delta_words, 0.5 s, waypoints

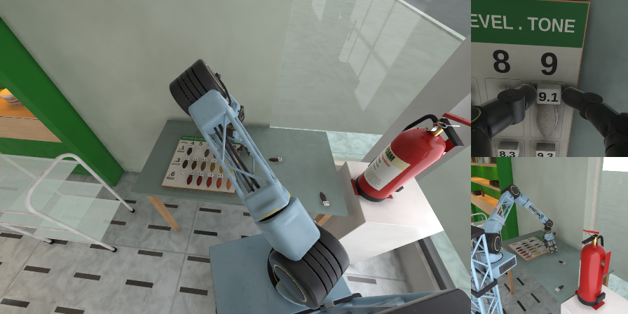R -7 878 769, 0 100 0, 99 0 -11, 27, tips 0 -27 175, 30 97 175, 0 24 177, -30 97 175. Camera 917, 0 78 62, 100 0 0

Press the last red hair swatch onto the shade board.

R right 17 up 27 near 3 ccw 5 open 8t500495500i500515491m500505500r500513493
